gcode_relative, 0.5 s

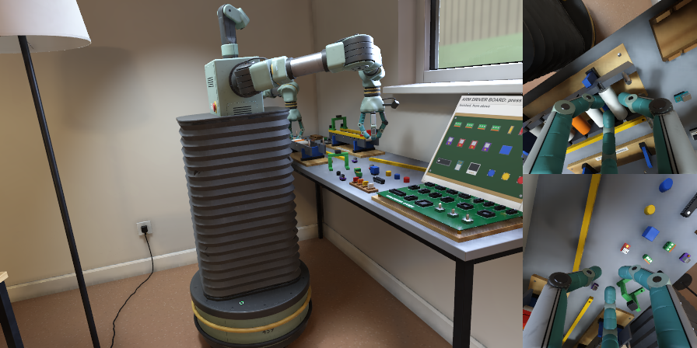R 500 -244 859, 1 0 -100, -100 1 -1, 30, tips 0 -23 147, 20 12 147, -20 12 147. L 351 238 811, 0 0 -100, 2 100 0, 21, tips 0 23 146, 13 -10 144, -14 -10 145. Base. Camera -276 -1470 1093, 24 94 -24, 96 -27 -10

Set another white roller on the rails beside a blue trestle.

T1 G91 G1 X0.0 Y0.0 Z0.0 A0.0 B0.0 C0.0 S29.9
T2 G91 G1 X0.0 Y-0.2 Z9.2 A0.0 B0.0 C0.0 S42.3
T2 M100 (thumb) 0.0 3.4 0.6
T2 M100 (index) 8.6 -3.8 2.0
T2 M100 (middle) -8.4 -3.5 2.1
